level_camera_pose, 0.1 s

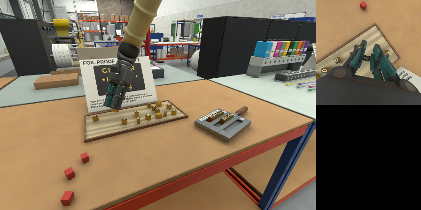R -178 256 543, -26 84 -48, -89 -1 46, 20. Base. Camera 1210, 0 43 90, 100 0 0
R455564386474584452411499546020 B500500500

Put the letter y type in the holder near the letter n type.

R465562385473584453412500548016
